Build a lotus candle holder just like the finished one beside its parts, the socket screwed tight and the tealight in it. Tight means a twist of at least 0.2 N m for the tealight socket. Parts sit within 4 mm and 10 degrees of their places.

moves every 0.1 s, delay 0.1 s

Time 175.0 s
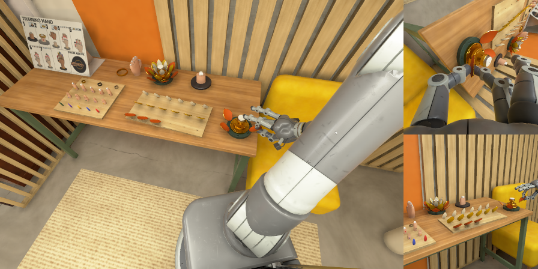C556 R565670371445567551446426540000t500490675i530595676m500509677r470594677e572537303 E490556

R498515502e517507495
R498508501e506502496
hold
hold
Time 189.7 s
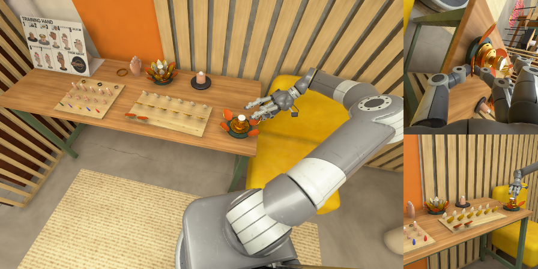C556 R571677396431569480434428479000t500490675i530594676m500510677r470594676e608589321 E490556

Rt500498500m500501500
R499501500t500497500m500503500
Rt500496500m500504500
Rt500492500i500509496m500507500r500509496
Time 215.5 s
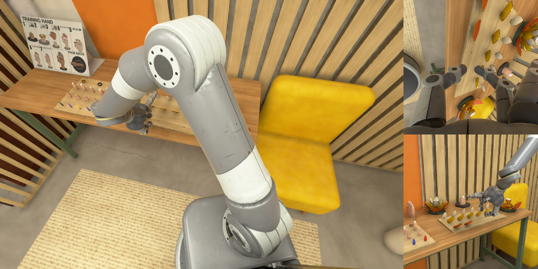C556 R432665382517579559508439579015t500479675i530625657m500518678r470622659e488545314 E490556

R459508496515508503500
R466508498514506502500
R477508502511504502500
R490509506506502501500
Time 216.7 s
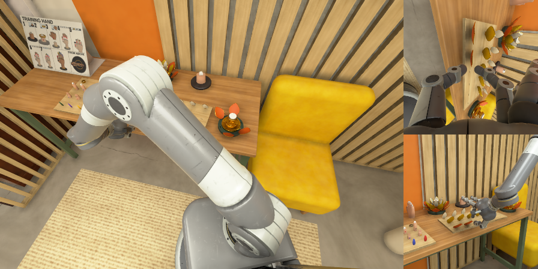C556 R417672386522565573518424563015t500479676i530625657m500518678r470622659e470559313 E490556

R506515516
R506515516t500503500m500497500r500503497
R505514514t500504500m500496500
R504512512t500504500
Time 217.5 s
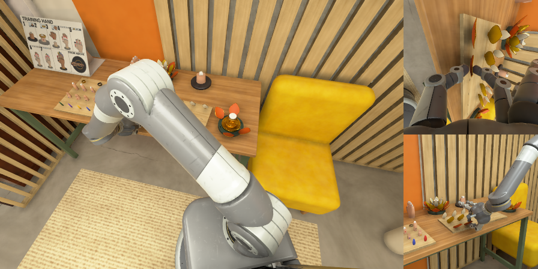C556 R420679394521566573518425563003t500485676i530625657m500512678r470621661e469564318 E490556

Rt500504500m500496500
Rt500504500m500496500
Rt500501500m500497499
Rt500504498i500497503m500492496r500501499
Rt500508496i500492506m500487493r500497503
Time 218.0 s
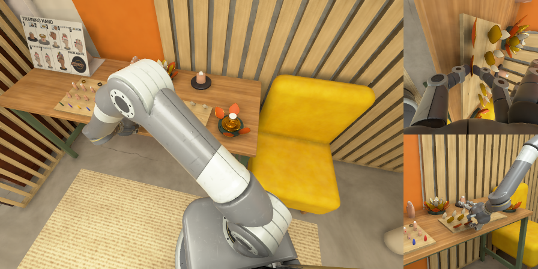C556 R420679394520566573518425563000t500488676i530625657m500509678r470620661e469564318 E490556

Ri500491508r500493505
Rt500509496i500492506m500487494r500492506
R500500499i500492506r500492506
Ri500492506r500492505
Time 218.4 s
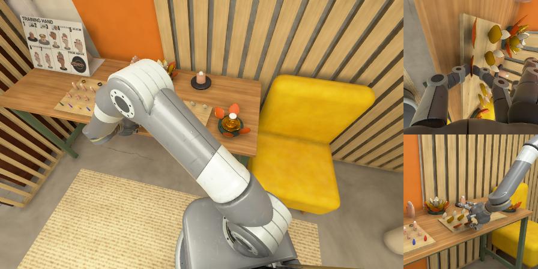C556 R420679394520566573518425563000t500488675i530614666m500509677r470612667e469564318 E490556

Ri500492505
Ri500492505r500497502
R501496500r500495503
R504485500499501499500i500494503r500494503
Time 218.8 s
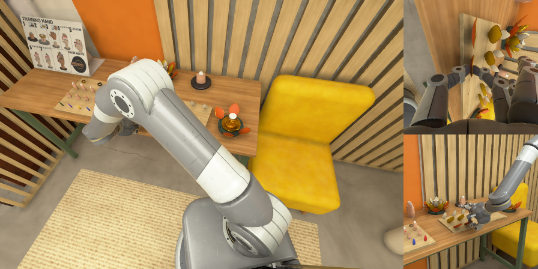C556 R420678394520566573518425563000t500488675i530605672m500509677r470606671e470563317 E490556

R516479499496504498500i500495503r500497502
R534478497492509495500i500495502r500497501
R548481497489514493500i500496502r500497501
R555483496489516493500r500498501e525483506
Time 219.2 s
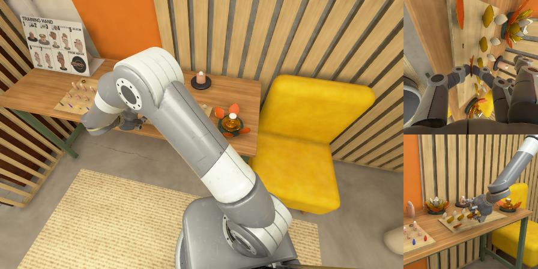C556 R434669393533571562522430568000t500488675i530599675m500509677r470600674e477555317 E490556

R559485495491518494500i500496501r500497501
R561487495493520495500i500497501r500496501
R562490495496520496500i500497501r500497501
R562492495499521496500r500497501
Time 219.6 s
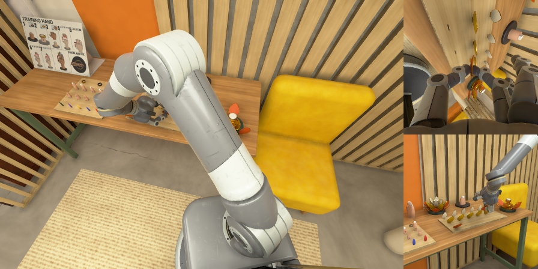C556 R461663390553573543536435567000t500488675i530595676m500509677r470596676e487549319 E490556

R562494494502522497500
R562498494505522498500
R564502495508523498500e518493503
R563508495510523499500
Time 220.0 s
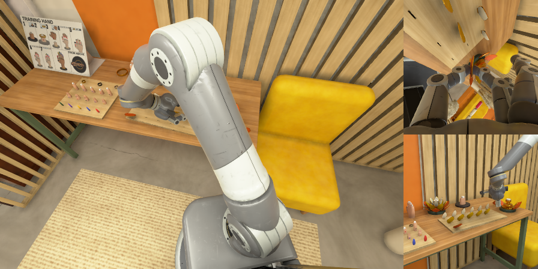C556 R489661388566569528554430546000t500488675i530595676m500509677r470595676e494545320 E490556

R557516495511521500500
R546523496511517500500
R532525498508512500500
R518522500504505500500
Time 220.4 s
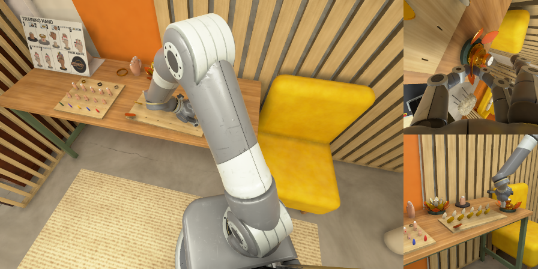C556 R510669386572566520563425519000t500488675i530595676m500509677r470594676e497547324 E490556

R508515500
R502507500500500500500
hold
hold
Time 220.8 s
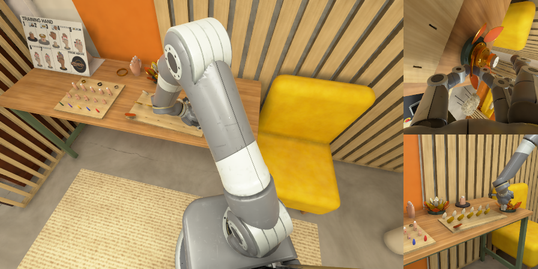C556 R512673386573566520564425518000t500488675i530595676m500509677r470594676e497549326 E490556

hold
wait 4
R497501500499499504500
R494502499498498507500
R496503499498499505500
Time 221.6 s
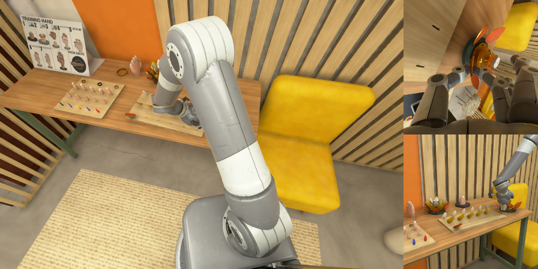C556 R510673386569570520567429520000t500489675i530595676m500509677r470594676e499547325 E490556

R499503500
R502504499
R504504498
R504504499
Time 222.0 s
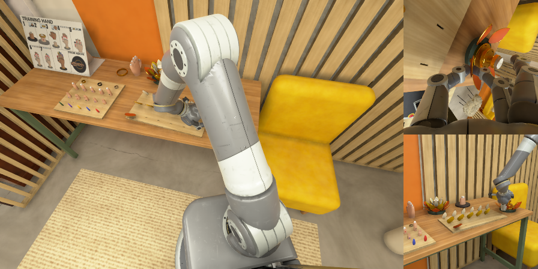C556 R511675385568571519568430520000t500489675i530595676m500509677r470594676e500547326 E490556

R503505500
R502505500
R502505500
R501504500
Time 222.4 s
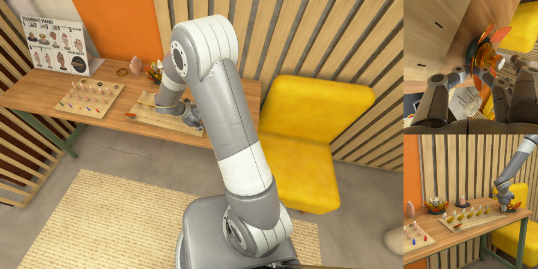C556 R512676385568571519568430520000t500489675i530595676m500509677r470594676e500548326 E490556

R501504500
hold
hold
hold
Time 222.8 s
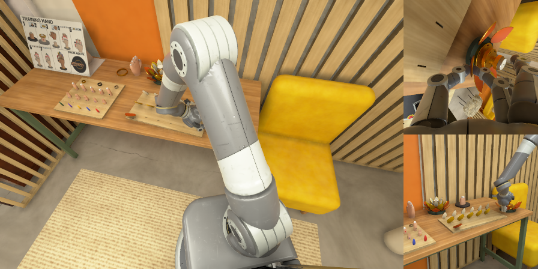C556 R512677385568571519568430520000t500489675i530595676m500509677r470594676e499548327 E490556

Rt500505498m500494498
R501501500t500499500m500499500
Rt500498500m500501500
Rt500497500m500503500
Rt500496500m500504500
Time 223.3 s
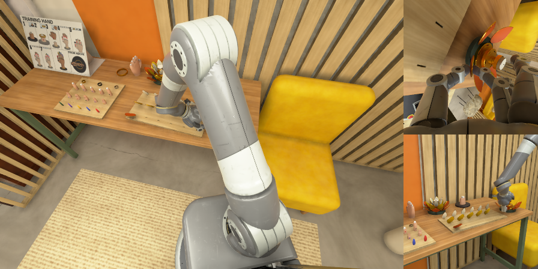C556 R512677385568571519568430520001t500487675i530595676m500510677r470594676e500548327 E490556

Rt500493500i500509496m500507500r500509496
Ri500517491r500519490
Ri500517491r500520489
Ri500516489m500503500r500516489
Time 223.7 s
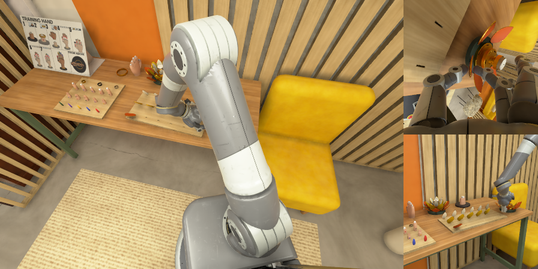C556 R512677385568571519568430520013t500480675i530609669m500517677r470610668e500548327 E490556

R498499500i500514490r500512491
R493494498i500511491m500501501r500509492
R487488496i500508494r500507494
R482484496501499501500
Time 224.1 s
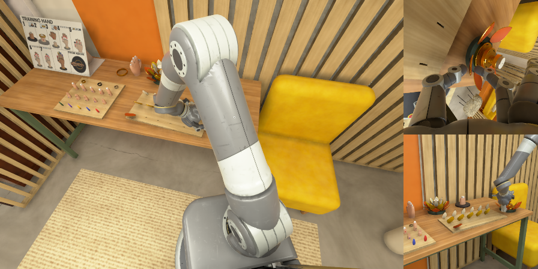C556 R509674384568571519568430520015t500480675i530623659m500519678r470621660e499547325 E490556

R477484496501498502500r500505496
R466488496503495504500
R455493497506492506500r500503497e497492486
R448496498507489507500
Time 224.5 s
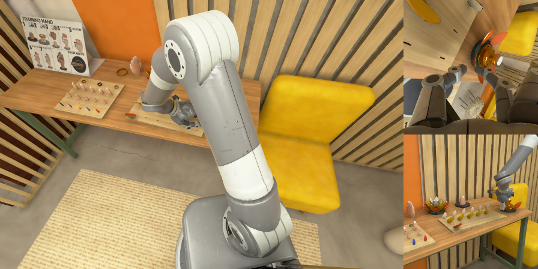C556 R494668383561574528571433522015t500480675i530624657m500518678r470625657e498543319 E490556

R445498500506487507500
R442499500506486506500
R442499499505486504500
R442500500505485503500
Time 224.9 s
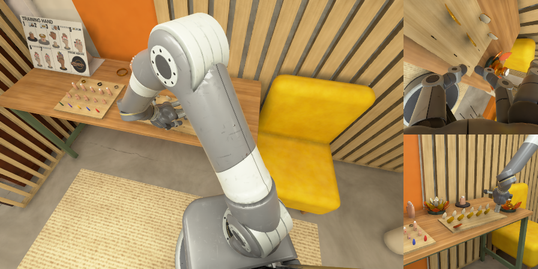C556 R468667383547575546571437531015t500480675i530624657m500518678r470625657e492543315 E490556

R443500500504485502500
R442500500503484500500
R442501501503484498500e480511498
R442501501503483496500e479514498
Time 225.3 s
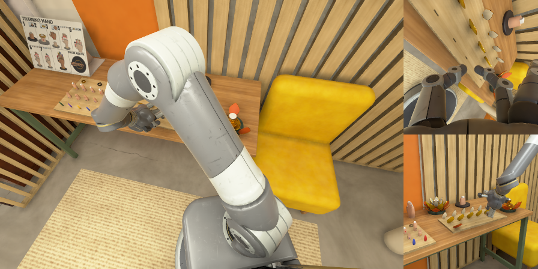C556 R442666383535573559562435544015t500480675i530624657m500518678r470625657e482548313 E490556

R442501501502482495500
R443501502501482493500
R443501503501482491500
R446503504501483490500
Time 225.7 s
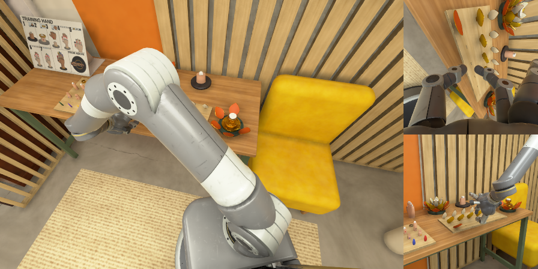C556 R416666384526568568540428557015t500480675i530624657m500518678r470625657e470558311 E490556

R452504504500484490500
R466506507500488492500
R482508510500492495500
R494510511500496498500
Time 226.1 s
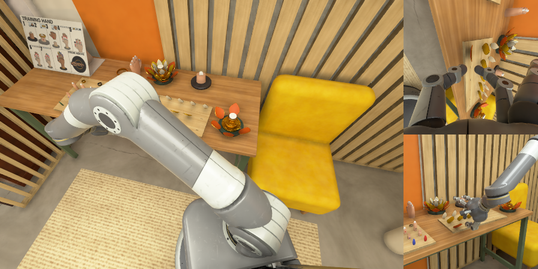C556 R400668387522566572519425563015t500480675i530624657m500518678r470625657e462568311 E490556

R501508510
R503505506
hold
R500501500
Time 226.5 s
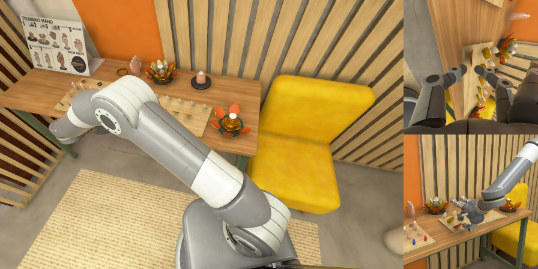C556 R400670390521565573519424563015t500480675i530624657m500518678r470625657e461569312 E490556

hold
R500502501
R503506506
R505512512
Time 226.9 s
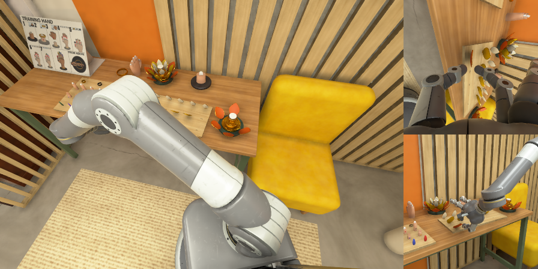C556 R400671391521565573519424563015t500480675i530624657m500518678r470625657e461570313 E490556

R506515516
R506516517t500503501m500495500
R505514515501499500500t500504501m500494500
R504511512t500504500
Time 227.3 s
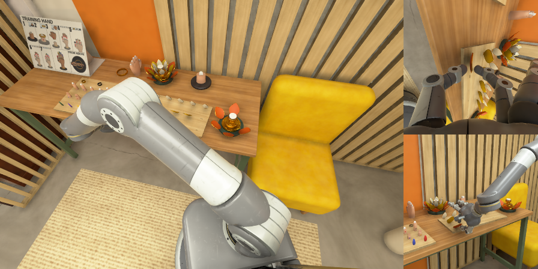C556 R403678398521565573518424562010t500481676i530624657m500515679r470625657e461574316 E490556

R502507506t500506500m500494500
Rt500506500m500494500
R500501500m500494500
Rt500505500
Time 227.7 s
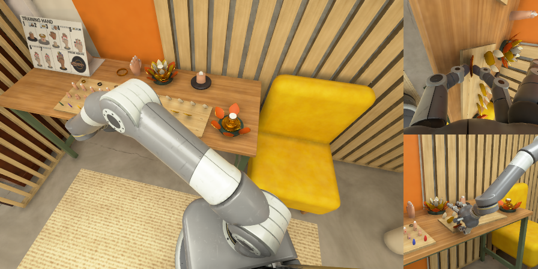C556 R403679399521565573518424562000t500487676i530624657m500510679r470625657e461575317 E490556

Rt500503498i500499501m500494497r500499501
Rt500506496i500495504m500489494r500493506
R501499500t500509495i500493506m500484492
R502490500499500500500i500493506r500493506
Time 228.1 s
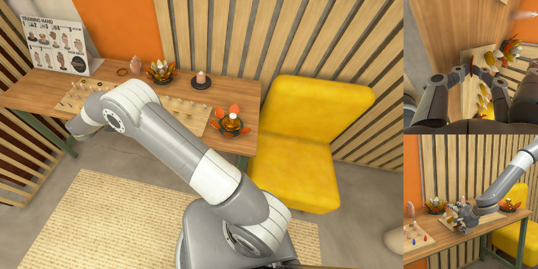C556 R403679399521565573518424562000t500488675i530620661m500508678r470620661e461575317 E490556

R505479500497499500500i500492506r500492506e513481502
R519470500493495498500i500492506r500492506e529465506
R534466501487491495500i500492506r500492506
R547467501483487494500i500492505r500492505
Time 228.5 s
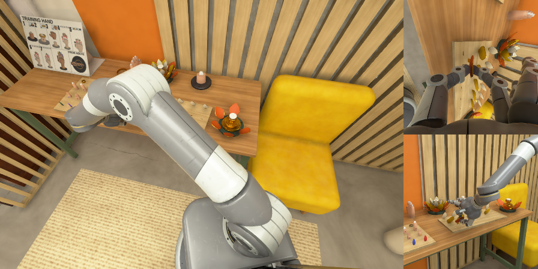C556 R411667399518572568510430571000t500488675i530612667m500508678r470612667e472562319 E490556

R554471501482485494500i500493505r500492505
R557476501482484494500
R557481500482483495500i500496502r500493504
R555485500484483497500i500501499
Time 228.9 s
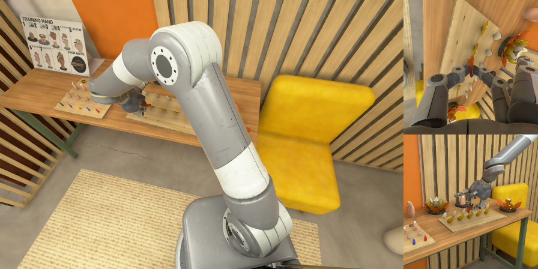C556 R435656399510586551485451586000t500488675i530605672m500508678r470603672e498544320 E490556

R553487501485483498500
R551490501487483498500i500499500r500497501
R550492501488484499500
R549493501489484500500i500495502r500498501
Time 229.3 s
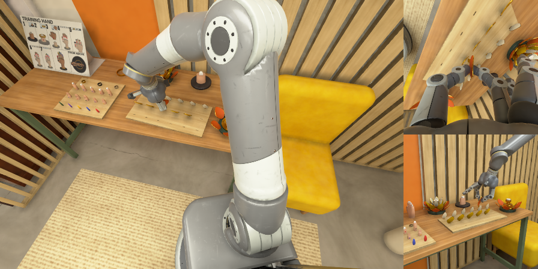C556 R458651399502594535461468586000t500488675i530603672m500508678r470598675e519536318 E490556

R548495501490484501500i500495502r500496501
R547496501491483501500i500495503
R547496500492483502500i500494503
R547497501493483504500
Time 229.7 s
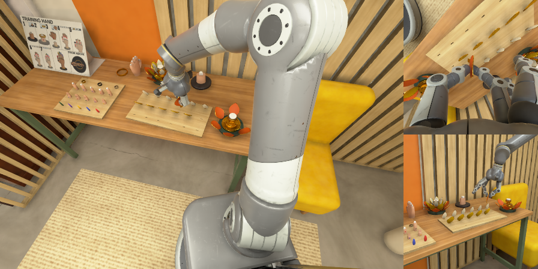C556 R478648399493597523440478577000t500488675i530598675m500508678r470594676e535533315 E490556

R547498501493483504500i500498501
R548500501494483505500i500499500e541505498
R548500500495482506500e544508499
R551501500495482507500
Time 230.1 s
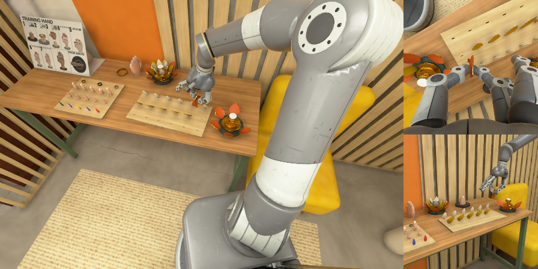C556 R499647399481598511423478560000t500488675i530595676m500508678r470594676e553535314 E490556

R553502501496481509500
R556503501497479510500
R561505500499478512500
R564507501500477515500
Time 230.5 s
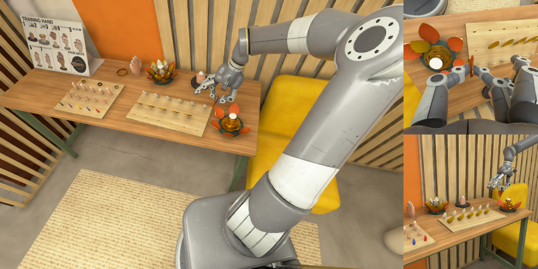C556 R523648399465594499412467534000t500488675i530595676m500508678r470594676e575543314 E490556

R563510501501477517500
R561514500503477519500
R557520500505478520500
R552527500506480521500e544563508
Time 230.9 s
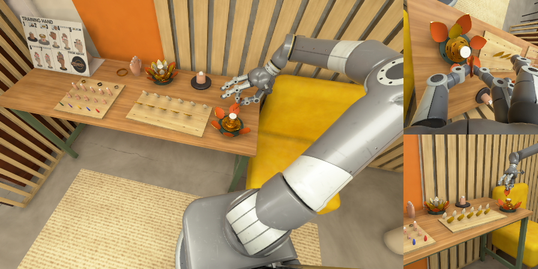C556 R549652399443581488418442500000t500488675i530595676m500508678r470594676e598564315 E490556

R541535500505483519500
R524543500504489514500
R508543500502494508500
R499533499501497503500
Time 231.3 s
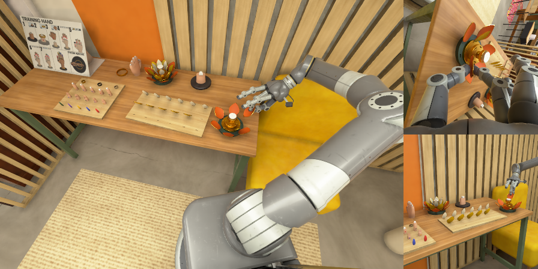C556 R561668399429568480435426483000t500488675i530595676m500508678r470594676e609588320 E490556

R497520499
R498509499
hold
R500501500
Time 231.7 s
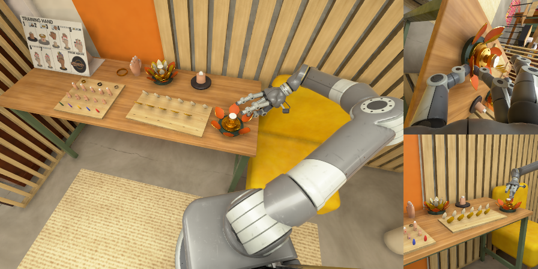C556 R560673398429567480435426482000t500488675i530595676m500508678r470594676e609590321 E490556

hold
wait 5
R504503500501498504500
R507505500502496506500
R503506501501497505500
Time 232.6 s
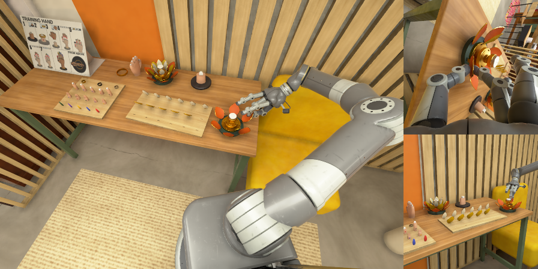C556 R562674398427565479438424480000t500488675i530595676m500508678r470594676e610593321 E490556

R497505501
R495505501500499500500
R496505500
R497505500
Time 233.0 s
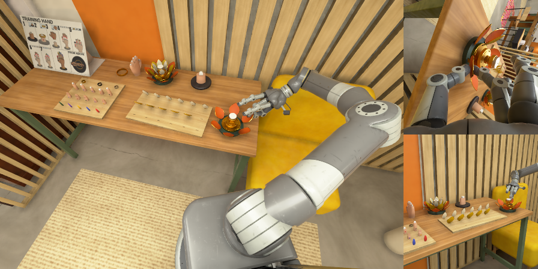C556 R561675399426563478441423478000t500488675i530595676m500508678r470594676e610596323 E490556

R499504500
R500504500
R500505500
hold
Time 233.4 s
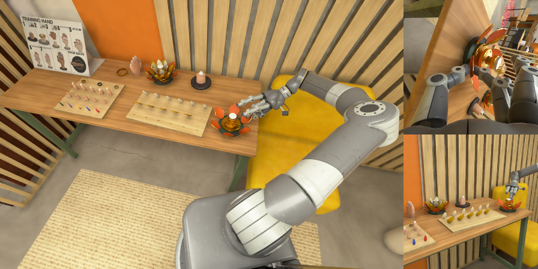C556 R560677399426563478441423478000t500488675i530595676m500508678r470594676e610596323 E490556

hold
hold
Rt500505498m500493497
R499500500t500499500m500499500
Rt500498500m500501500
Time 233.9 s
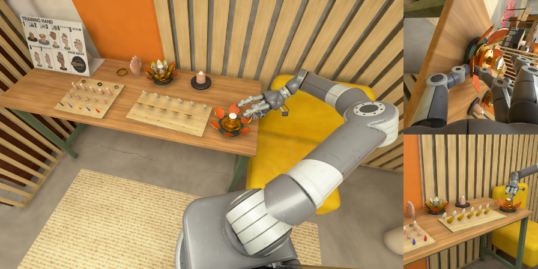C556 R560677399426563478441423478000t500488675i530595676m500508678r470594676e610596323 E490556

Rt500497500m500503500
R500501500t500496500m500504500
Rt500492500i500509496m500509500r500509496
Rt500494500i500517491r500519490
